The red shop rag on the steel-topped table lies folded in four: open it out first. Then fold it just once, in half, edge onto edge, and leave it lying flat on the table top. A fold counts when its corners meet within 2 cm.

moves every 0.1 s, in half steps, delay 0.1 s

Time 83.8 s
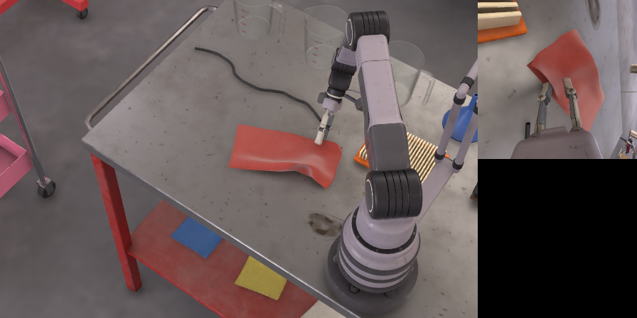C556 R553908541474578444451439438022

R506468513534488495500
R501444504535488492500
R494426489535486492500
R490424475531488491500
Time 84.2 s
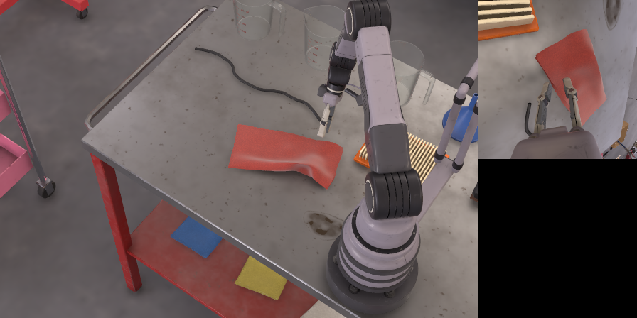C556 R554900543482591462454458422022

R491450479519492495500
hold
R500498500
hold
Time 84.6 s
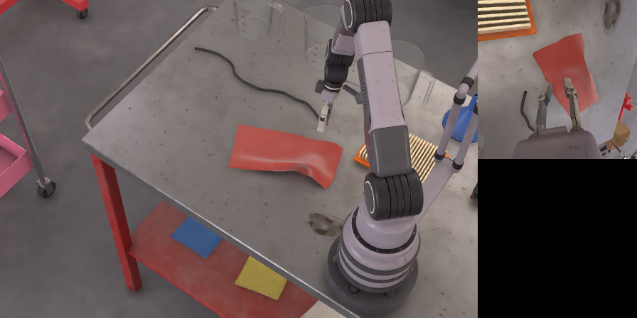C556 R552891540487595472457469415022

R500500500
hold
R495504485503496493489
R489508455507488481500
R489512429514484475479
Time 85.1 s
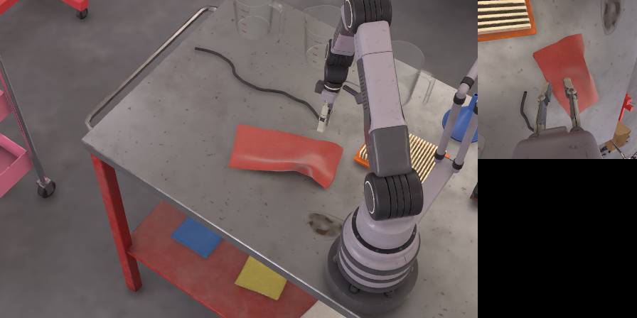C556 R552891539488596473457470415021

R493516416519486479500
R500522411520492489500
R504530412524496500500
R508544422525498506500
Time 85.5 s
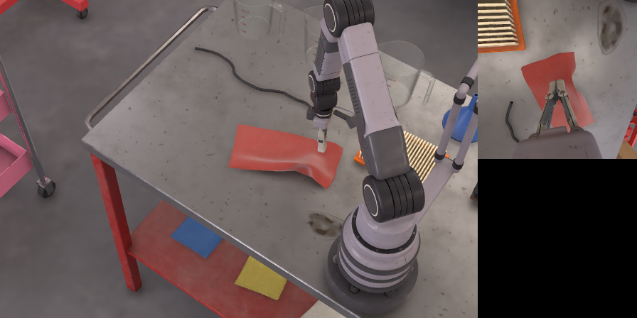C556 R550895522504599484462487409000

R507560442522500509500
R506554465515500506500
R502528486
hold
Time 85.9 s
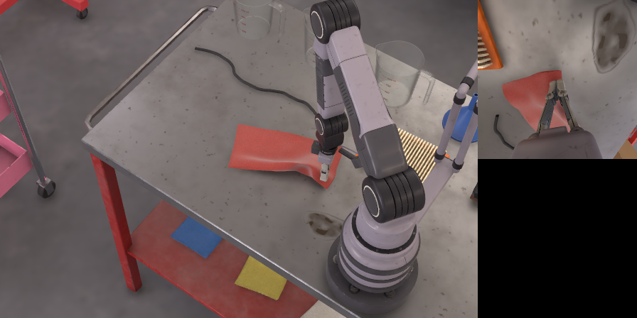C556 R552906510500600499462499407000

R500500502
hold
R502508500
R504522499
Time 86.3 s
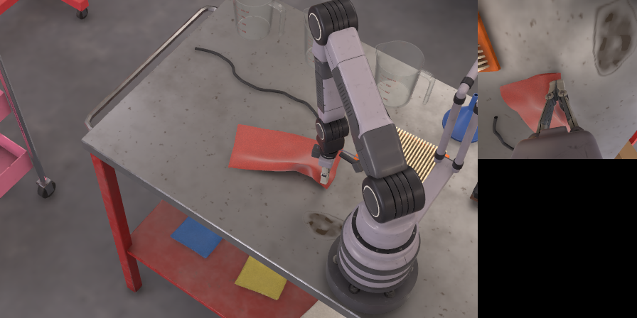C556 R552907509500600500463500407000

R506530499
R504526499
R506516499
R514506496
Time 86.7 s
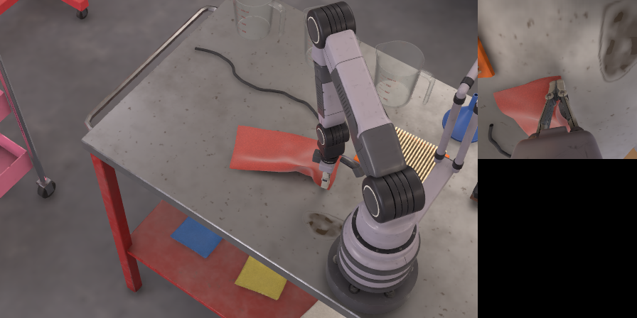C556 R553912509500600500463500407000

R521506491
R522506488
R522506488500500500500
R523506490
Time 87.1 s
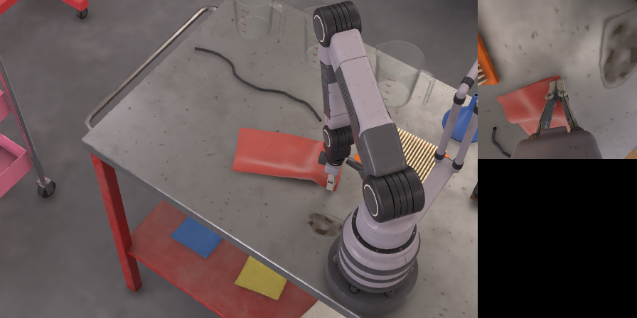C556 R556912508500600500463500407000

R519506491
hold
R504506497
hold
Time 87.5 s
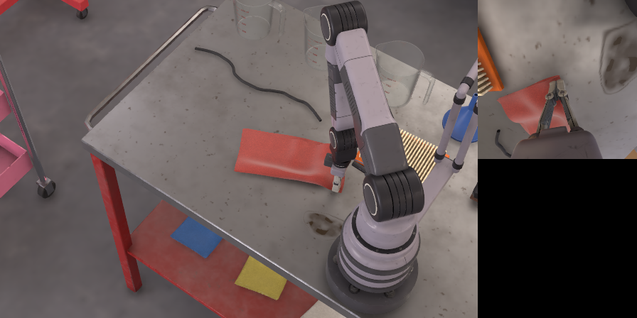C556 R559912506500600501463501407000

hold
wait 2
R502492500
R498474500
R479454509500494500500
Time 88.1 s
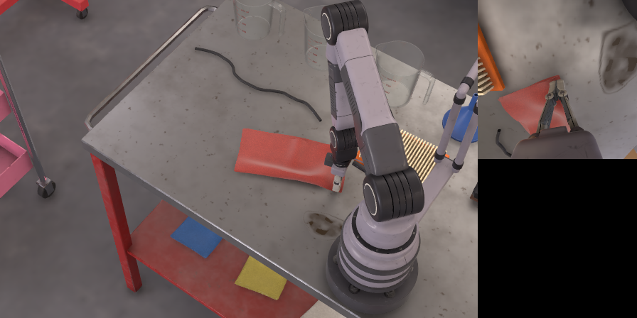C556 R559910506500600500463500407000

R458444519500488500500
R438454528500488500500
R424472532500490500500
R417486536500490500500
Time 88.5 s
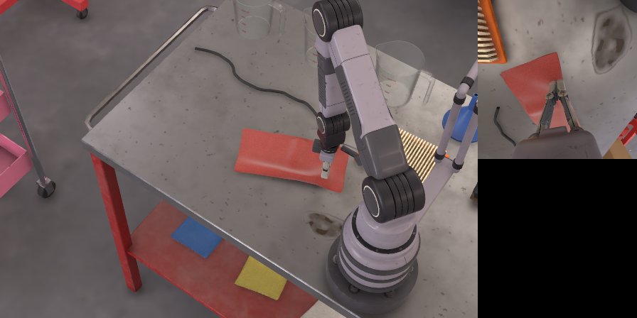C556 R550901511500600500469500405000

R420494533500492500500
R449498520
R479500507
hold
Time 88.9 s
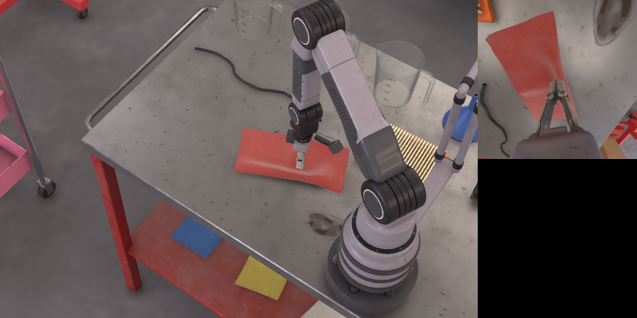C556 R537899516500600500473500404000

hold
R502520502
R503538506
R504542510
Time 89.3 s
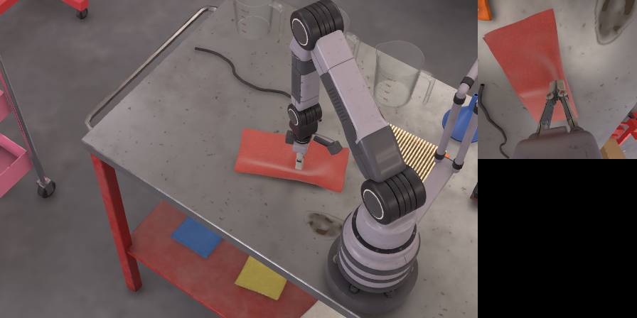C556 R537902517500600500473500404000

R502534512
R504528514
R504524514
R504520512
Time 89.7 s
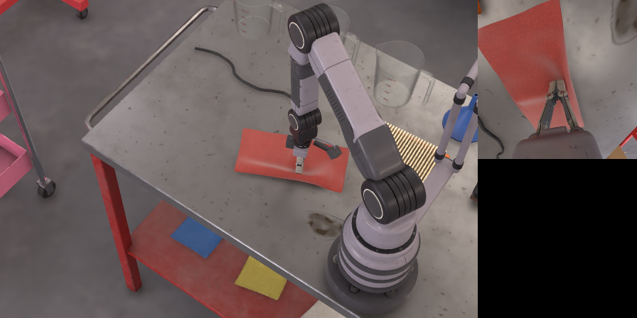C556 R537909519500600500473500404000

R501518508
hold
hold
R500504500
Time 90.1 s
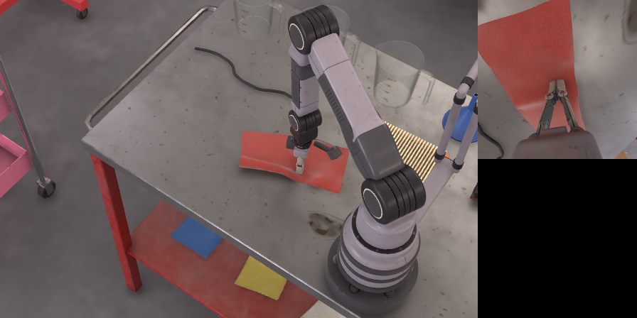C556 R538911520500600500473500404000

hold
hold
hold
hold
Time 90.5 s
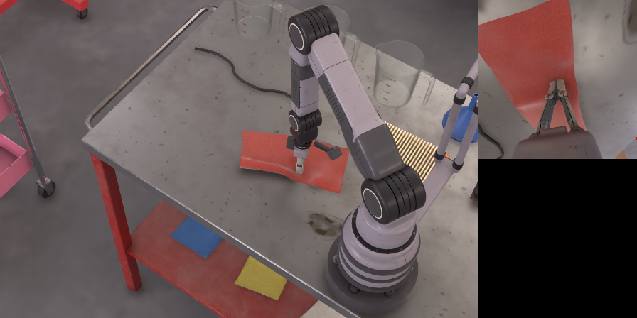C556 R538911520500600500473500404000

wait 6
R500488500
R501472506498500498510
R501456530485500492509
R503448556472500488514
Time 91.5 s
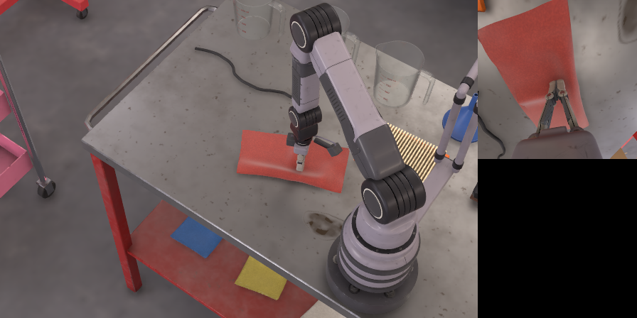C556 R538908521501600499473499404000

R506460562465500496500
R506482550463502508510
R504500540464504516500
R502506540464506518506
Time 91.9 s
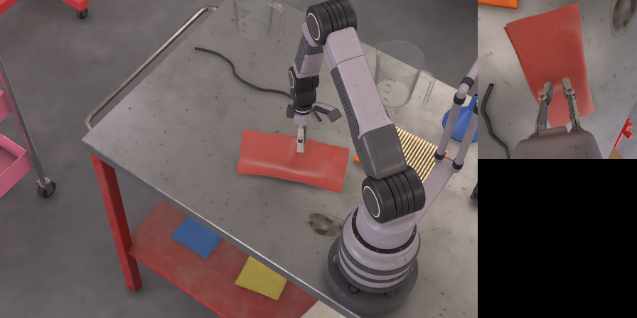C556 R539901533500597474473475407019

R502508540464506516500
R504510540464504516500
R506514539464504516500
R506516538468504515500
